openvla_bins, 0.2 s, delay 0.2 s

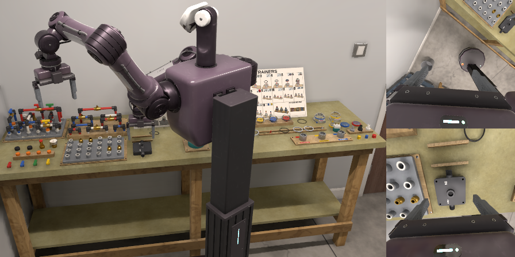R -265 42 1947, 0 87 49, 99 -7 14, 110. L -479 -102 1348, 0 87 48, 78 -30 54, 110. Base. Camera 1064, 0 -87 -49

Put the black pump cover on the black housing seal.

129 128 129 128 128 128 255 128 128 128 128 128 128 255 128 128 128
